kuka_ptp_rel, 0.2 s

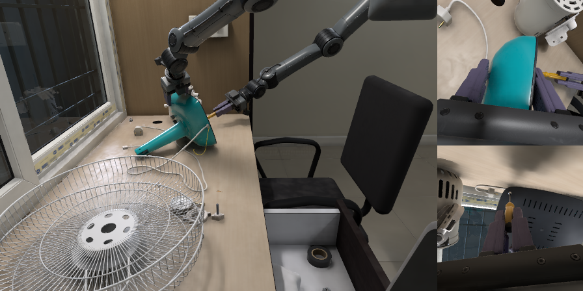R joints 38 -5 -52 33 -18 12 -3, 627 142 66, 52 78 -37, -85 41 -34, 12. L joints 78 43 -111 56 -23 27 -86, 693 327 166, 43 -48 -76, -48 -84 26, 60. Torso joints 486. Base. Camera -49 1216 461, 49 -78 -40, -85 -52 -3

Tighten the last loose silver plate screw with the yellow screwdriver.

R: PTP_REL {A1 -2.28, A2 -2.10, A3 10.57, A4 -0.43, A5 -3.90, A6 -3.55, A7 13.95}
R: GRIP(0.0)
L: GRIP(23.9)
